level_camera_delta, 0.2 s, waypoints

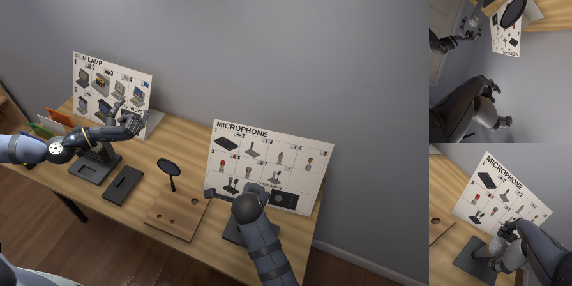R 108 778 367, 1 100 -1, 37 1 93, 58, tips 15 9 125, 25 82 125, 6 82 126, -10 42 57, -22 41 52. L -229 555 566, 39 -31 87, -89 -36 27, 39, tips 16 -10 124, 15 -84 125, 6 -43 74, -10 -40 66, -22 -40 59. Camera 1776, 1 78 62, 100 -1 0

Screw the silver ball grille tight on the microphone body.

R501500500500449500503t500499500i500503500m500503500r500499505l501498505 L500500500500500500499t500500500i500500500m500500500r500500500l500500500
